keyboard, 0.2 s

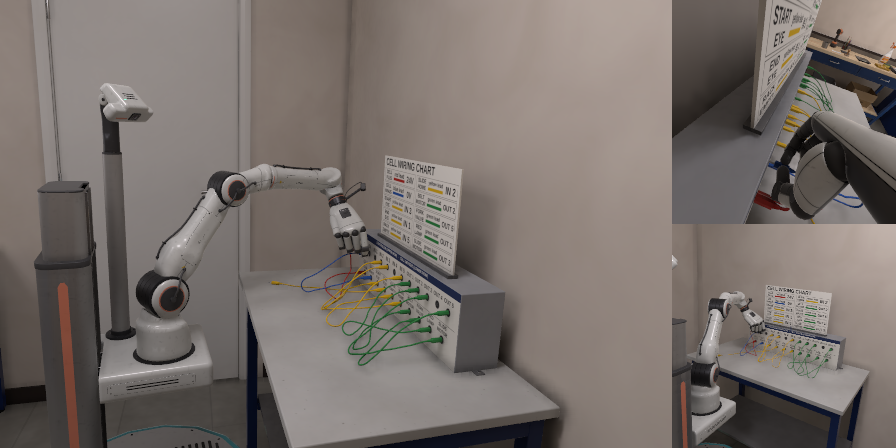R 108 444 1651, 27 95 16, 25 9 -96, 0, tips 25 53 154, 26 78 156, 9 64 89, -14 61 79, -32 60 72. Base. Camera 573, 1 20 98, 100 -4 0

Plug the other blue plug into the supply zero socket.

> d2 w1 thumb 1 4 -3 index 1 -4 -3
